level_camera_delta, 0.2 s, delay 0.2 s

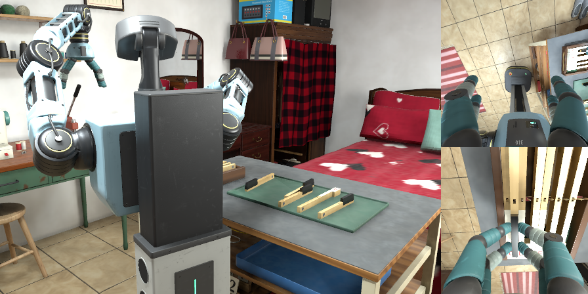R -140 415 1597, -1 100 -1, 71 0 -70, 5, tips 19 -10 131, 19 11 130, -19 11 131, -19 -10 130. L -464 91 1314, 0 100 0, 83 0 56, 112, tips 19 66 131, 19 -66 131, -19 -66 131, -19 66 131. Base. Camera 520, 0 23 97, 100 0 0

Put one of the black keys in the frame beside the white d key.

R500504498501500499495t500511495i500480489m500481491r500518490 L500500500 B500500500
